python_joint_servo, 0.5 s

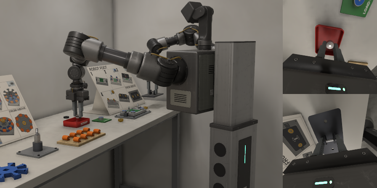R joints 118 18 -123 87 -68 27 48, 581 -194 97, -1 0 -100, -94 -33 1, 37. L joints 118 47 -126 100 -72 16 65, 520 396 55, 0 0 -100, -97 -26 0, 24. Torso joints 648. Base. Camera -976 1394 430, 71 -68 -15, -69 -72 -1
right.servo_j([2.052, 0.314, -2.142, 1.527, -1.182, 0.480, 0.837])
right.gripper.move(0.037)
left.servo_j([2.061, 0.814, -2.203, 1.744, -1.258, 0.280, 1.127])
left.gripper.move(0.024)
torso.move(0.648)
base.move(0.000, 0.000, 0.000)

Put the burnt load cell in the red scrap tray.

right.servo_j([2.052, 0.314, -2.141, 1.529, -1.181, 0.477, 0.840])
right.gripper.move(0.000)
left.servo_j([2.005, 0.832, -2.228, 1.767, -1.197, 0.220, 1.138])
left.gripper.move(0.000)
torso.move(0.649)
